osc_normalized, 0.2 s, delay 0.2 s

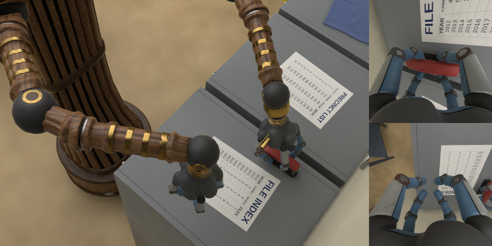R 862 -252 176, 0 0 -100, 67 75 0, 35, tips 0 -27 179, 27 0 179, 0 27 179, -27 0 179. L 977 72 41, 38 -8 -92, -63 -75 -19, 54, tips 0 36 177, 38 2 178, -1 -38 178, -30 -1 177. Camera 1063 -601 1362, -28 37 -89, 76 65 4

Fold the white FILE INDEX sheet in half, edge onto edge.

[0.000, 0.000, 0.000, 0.000, 0.000, 0.000, 0.64, 0.000, 0.000, 0.000, 0.000, 0.000, 0.000, 0.000, 0.000, 0.000, 0.000, 0.000, 0.000, 0.000, 0.000, 0.000, 0.000, 0.000, 0.000, 0.15, 0.000, 0.000, 0.000, -0.021, 0.003, 0.000, 0.002, 0.006, 0.002, 0.000, 0.000, 0.000]
